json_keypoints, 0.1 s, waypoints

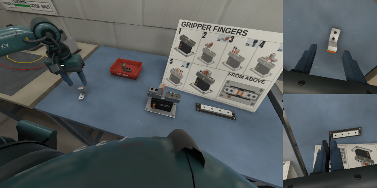R 372 -275 1107, 0 0 -100, -8 100 0, 5. L 360 391 937, 0 0 -100, -36 93 0, 50. Base. Head 17 50. Camera 103 23 1279, 62 19 -76, 29 -96 0
{"right": {"points": [372.0, -275.8, 1226.7, 372.7, -287.7, 1106.7, 370.8, -263.2, 1106.7]}, "left": {"points": [359.5, 391.1, 1057.4, 347.2, 423.5, 937.2, 372.8, 357.8, 937.6]}, "base": [0.0, 0.0, 0.000], "head": [0.297, 0.870]}

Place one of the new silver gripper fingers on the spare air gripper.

{"right": {"points": [371.8, -275.9, 1226.8, 372.4, -285.6, 1106.7, 370.8, -265.6, 1106.8]}, "left": {"points": [357.3, 392.1, 1044.4, 344.8, 424.5, 924.2, 369.9, 358.7, 924.5]}, "base": [0.0, -0.1, 0.000], "head": [0.285, 0.864]}
